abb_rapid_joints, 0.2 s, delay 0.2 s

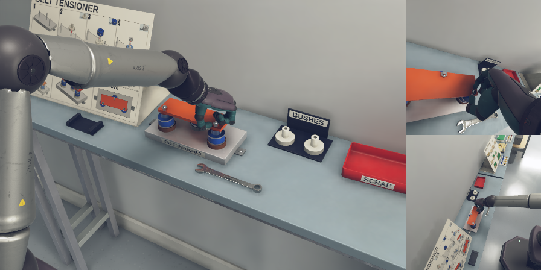R joints 1 26 -4 94 -26 30 44, 620 -72 957, -1 1 -100, 87 -49 -2, 9, tips 17 29 106, 18 64 108, 6 43 74, -10 41 66, -21 39 59. Torso joints 606. Base. Camera -100 -523 1641, 63 43 -64, 52 -85 -6
MoveAbsJ [0.9,25.6,-4.3,93.8,-25.5,29.9,44.1], vmax, fine, tool0;
g_MoveTo 9.1;
Set_thumb [17.5,29.4,106.2];
Set_index [17.9,63.7,107.7];
Set_middle [6.5,43.4,74.3];
Set_ring [-9.7,40.6,65.7];
Set_little [-21.4,38.9,59.2];
Set_torso [606.2];
Set_base [0.0,0.0,0.0];

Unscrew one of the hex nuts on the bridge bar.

MoveAbsJ [-17.4,36.4,-21.0,79.1,-27.4,61.3,90.8], vmax, fine, tool0;
g_MoveTo 9.3;
Set_thumb [17.4,29.3,106.2];
Set_index [17.8,62.8,107.7];
Set_middle [6.5,43.4,74.5];
Set_ring [-9.7,40.6,65.8];
Set_little [-21.2,39.0,59.3];
Set_base [0.0,-0.1,0.0];
